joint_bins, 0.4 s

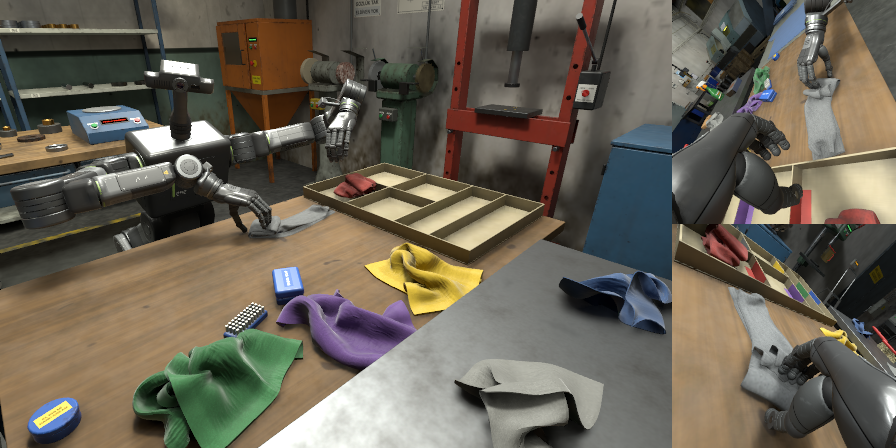R joints 120 43 -89 125 65 -51 47, 509 -11 823, 18 20 -96, 65 72 26, 47, tips 15 15 124, 21 77 126, 4 77 125, -12 76 122, -28 79 110. L joints 124 69 -71 92 124 -82 -39, 527 298 953, 14 -13 -98, -34 93 -17, 46, tips 14 -16 124, 21 -77 125, 4 -77 125, -12 -78 122, -28 -80 109. Torso joints 80. Base. Camera 1356 -553 1272, -64 65 -42, 72 70 -2

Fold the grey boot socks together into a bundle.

124 128 129 128 121 132 131 0 130 153 120 127 113 125 128 118 127 128 125 128 128 125 128 128 128 128 129 128 128 128 123 128 128 128 128 128 128 128 128 128 128 128 128 128 128 128 128 128 128 128
